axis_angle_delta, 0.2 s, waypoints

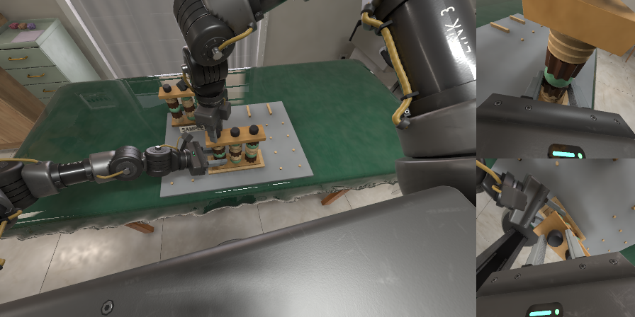R 470 -37 196, 0 0 -100, 86 -51 0, 38. L 471 -39 69, 16 -90 -41, -99 -17 0, 45. Camera 117 -16 597, 52 -13 -84, -24 -97 0

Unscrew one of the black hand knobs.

right position: 0.0 0.0 0.0; rotation: 0.00 0.00 -1.00 26.5
left position: 0.0 0.0 -0.3; rotation: 0.98 0.17 0.02 1.1; gripper: 3.5
